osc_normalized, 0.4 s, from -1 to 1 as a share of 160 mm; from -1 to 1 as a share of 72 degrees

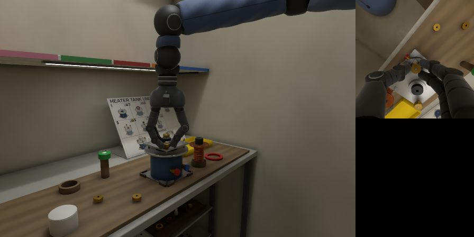R 831 -156 156, 0 0 -100, 78 62 0, 16, tips 0 -20 177, 15 19 178, -15 19 178. Base. Camera 369 310 344, 66 -73 -17, -74 -67 1

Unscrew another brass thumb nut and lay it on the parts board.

[0.005, -0.002, 0.001, 0.000, 0.003, 0.583, 0.98, 0.000, 0.018, -0.010, 0.000, -0.012, -0.001, 0.000, -0.011, -0.008, 0.000, 0.000, 0.000]
